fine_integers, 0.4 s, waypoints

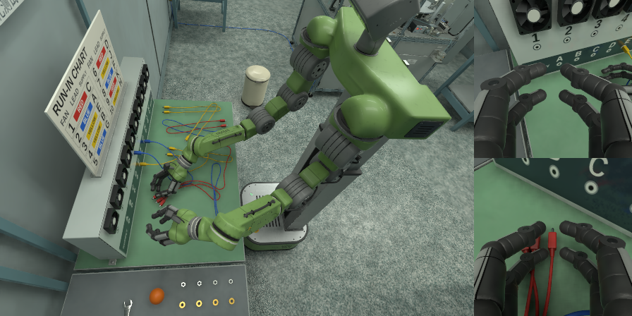R 666 149 29, 65 53 -54, 63 -78 0, 15, tips 18 -15 147, 18 16 147, -18 16 147, -18 -14 146. L 619 348 217, 78 -28 -56, -34 -94 0, 15, tips 18 16 146, 18 -16 147, -18 -16 147, -18 16 146. Base. Camera 473 593 941, -13 -55 -82, -99 7 11
66566,14861,2911,-23662,-8358,-12829,1472,1842,-1520,14685,1842,1552,14652,-1842,1585,14689,-1842,-1399,14585,61866,34843,21735,26013,-4493,13784,1508,1842,1553,14636,1842,-1555,14660,-1842,-1563,14653,-1842,1581,14639,0,0,0

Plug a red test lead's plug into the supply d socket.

65897,15643,2676,-23675,-8361,-12820,1426,1842,-1527,14685,1842,1506,14651,-1842,1644,14722,-1842,-1610,14698,61930,34835,21675,26022,-4483,13806,1538,1843,1571,14716,1842,-1578,14668,-1842,-1653,14702,-1842,1624,14697,27,14,1
